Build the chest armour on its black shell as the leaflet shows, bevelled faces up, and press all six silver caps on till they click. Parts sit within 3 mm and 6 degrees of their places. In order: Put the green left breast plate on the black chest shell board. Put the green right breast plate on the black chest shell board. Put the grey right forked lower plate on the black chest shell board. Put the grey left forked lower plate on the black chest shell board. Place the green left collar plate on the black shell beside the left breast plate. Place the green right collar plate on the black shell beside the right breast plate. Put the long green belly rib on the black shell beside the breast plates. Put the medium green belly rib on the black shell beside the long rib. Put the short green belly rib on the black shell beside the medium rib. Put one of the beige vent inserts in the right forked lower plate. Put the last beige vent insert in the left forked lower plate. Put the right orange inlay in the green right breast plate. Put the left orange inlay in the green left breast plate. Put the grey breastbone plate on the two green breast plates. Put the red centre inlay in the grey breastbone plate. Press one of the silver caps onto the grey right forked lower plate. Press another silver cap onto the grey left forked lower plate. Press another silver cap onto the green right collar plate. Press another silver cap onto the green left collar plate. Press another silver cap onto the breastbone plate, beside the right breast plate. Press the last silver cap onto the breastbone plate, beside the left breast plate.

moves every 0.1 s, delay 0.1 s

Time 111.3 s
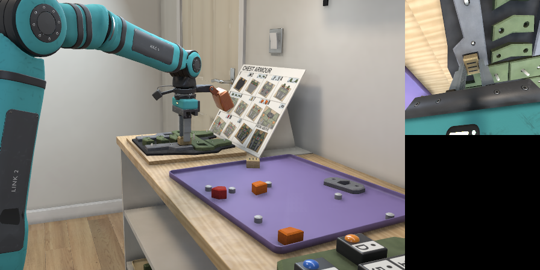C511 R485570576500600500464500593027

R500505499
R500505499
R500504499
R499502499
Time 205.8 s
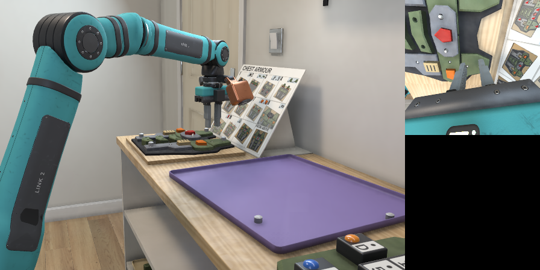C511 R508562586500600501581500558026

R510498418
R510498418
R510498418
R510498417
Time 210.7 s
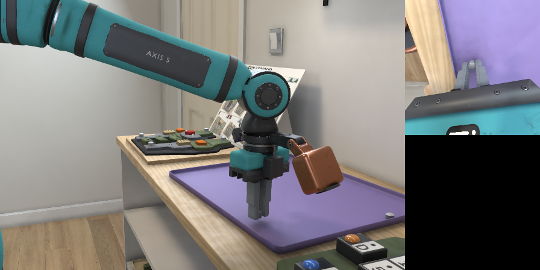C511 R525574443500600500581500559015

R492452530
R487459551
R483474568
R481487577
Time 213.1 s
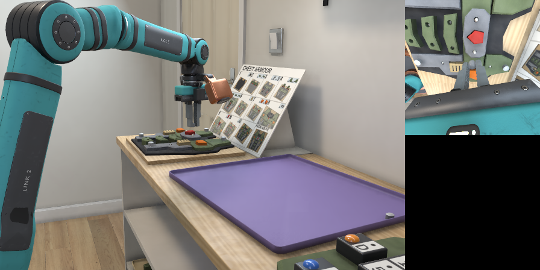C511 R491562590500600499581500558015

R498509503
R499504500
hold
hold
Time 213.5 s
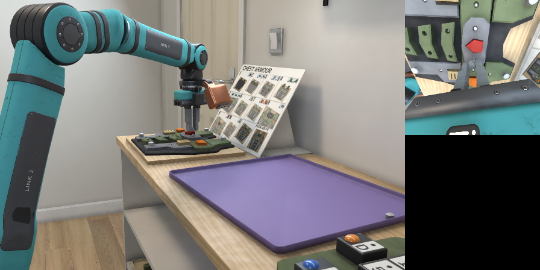C511 R490565591500600500581500558015

hold
hold
hold
R500498498
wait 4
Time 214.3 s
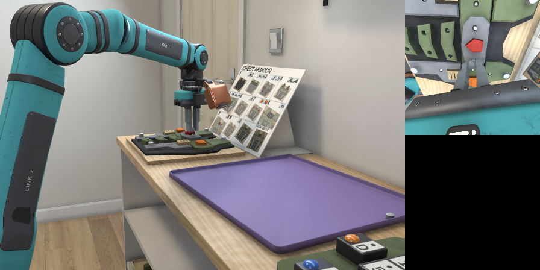C511 R491565591500600500581500558015

R499499500
R500501501
R500503501
R500505500
R500505499
R499505499
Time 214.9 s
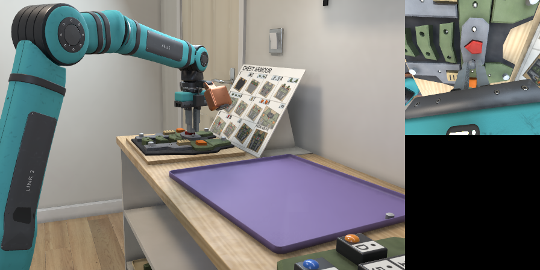C511 R491567591500600500581500558015

R499505499
R499505499
R499506499
R498506499
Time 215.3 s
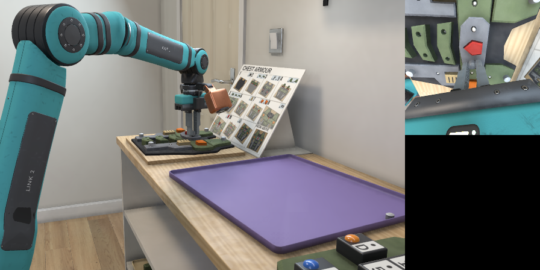C511 R491569591500600500581500558015

R498506499
hold
R498504499
R498502499
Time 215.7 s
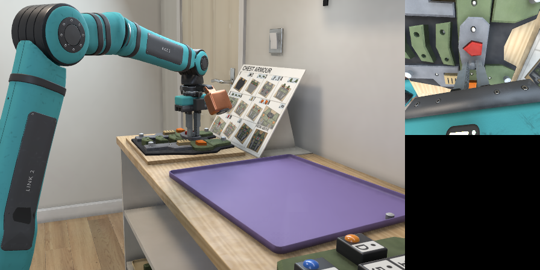C511 R491569591501600500581499558015

R498500499
R498497499
R498496499
hold
hold
R499498499
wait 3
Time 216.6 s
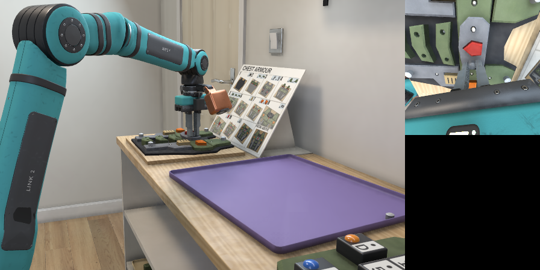C511 R491569591500600500581500558015

R499498499500500500515
R499498499500500500511
hold
hold
hold
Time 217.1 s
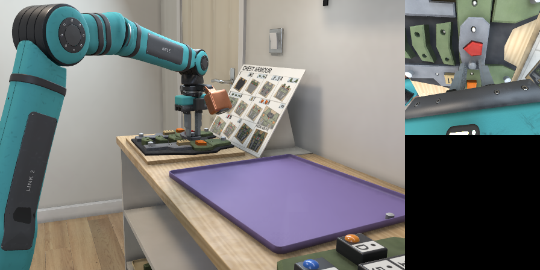C511 R491569591500600500581500558026

R499491499
R499482498
R504475491
R511474481
R523480464
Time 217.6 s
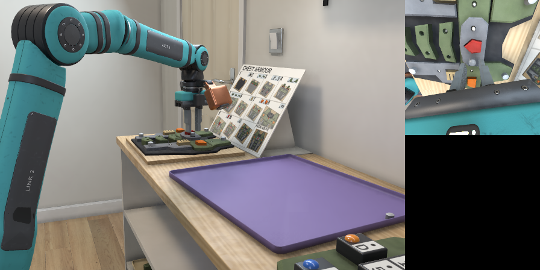C511 R492563590500600500581500558026

R534488449
R541495438
R544498434
R544499434
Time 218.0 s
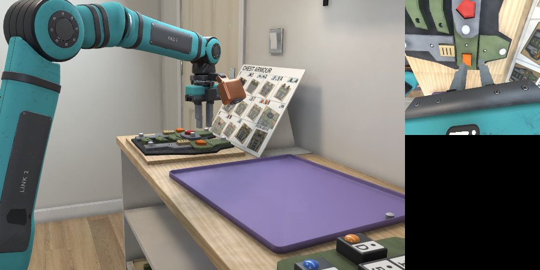C511 R504560573500600500581500558026

R544498434
R545499434
R545498433
R545499433
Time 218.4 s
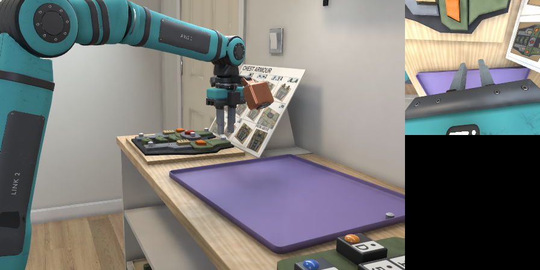C511 R520560550500600500581500558026

R545499433
R545499433
R545499433
R545499433
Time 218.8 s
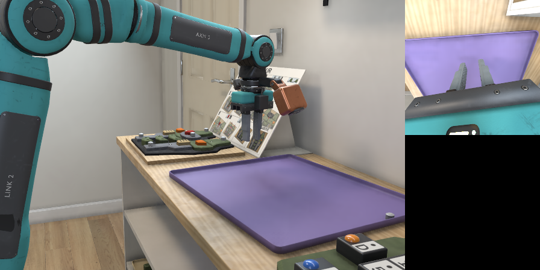C511 R536560527500600500581500558026

R545498433
R545498433
R545498433
R545499433500499500500
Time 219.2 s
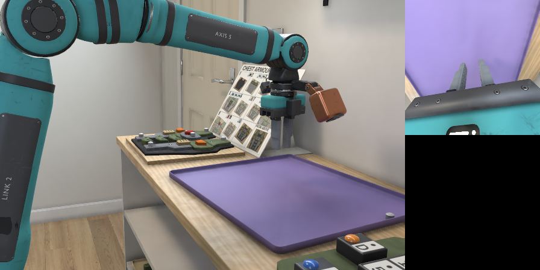C511 R552559504500600500581500558026

R545500433
R545500433
R545499433499500499500
R545499433
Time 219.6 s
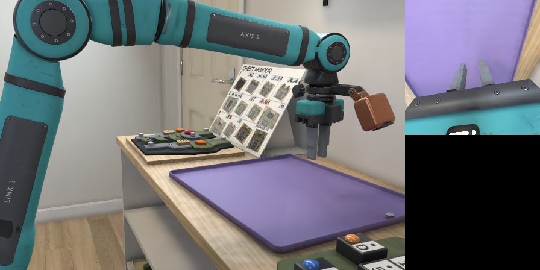C511 R568560480499600501581500559026

R546500433
R543504437
R539511442
R530520455
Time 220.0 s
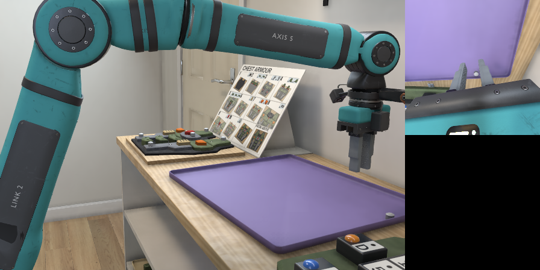C511 R583560458499600501581500559026

R521527469
R511527484
R504521494
R500511499
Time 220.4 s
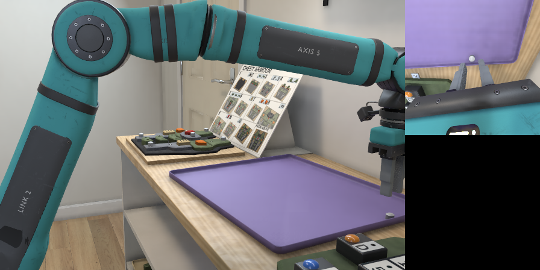C511 R590569447500600500581500559026

hold
hold
R500499500
hold
hold
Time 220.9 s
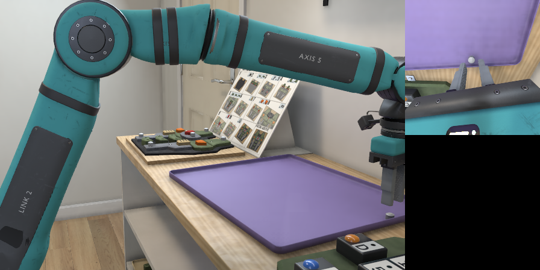C511 R591572447500600500581500559026

R499499500
hold
R498499501
hold
R499499501
hold
